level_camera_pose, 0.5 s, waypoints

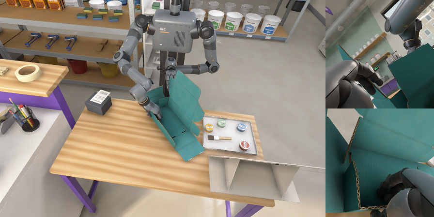R -39 923 787, -16 99 0, 98 16 -8, 32, tips 21 41 120, 27 89 125, 6 89 126, -16 89 121. L 70 856 983, 0 65 -76, -4 76 65, 69, tips 17 -2 124, 28 -91 124, 6 -84 124, -17 -91 121. Base. Camera 1752, 3 73 68, 100 -3 0
R490731447484599500598516492032t500500500i500500500m500500500r500500500 L518714496500565424496576565069t500500500i500500500m500500500r500500500 B500500500

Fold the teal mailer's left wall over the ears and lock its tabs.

R490731447482598500598518492029t501503499i500501500r500498500 L516717504500565424496576565073t500499500i500501500m500490501r500501500 B500500499
